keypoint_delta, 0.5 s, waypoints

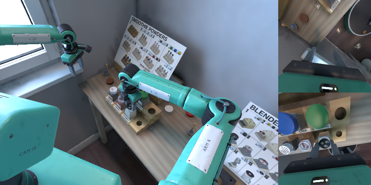R -28 708 537, 0 100 0, 64 0 -77, 39. L -312 633 711, 1 100 0, -35 0 -94, 62. Base. Camera 1624, 2 75 66, 100 -2 0

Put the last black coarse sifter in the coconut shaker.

R500500500491500512510500489 L500500500500500501500501501 B500500500
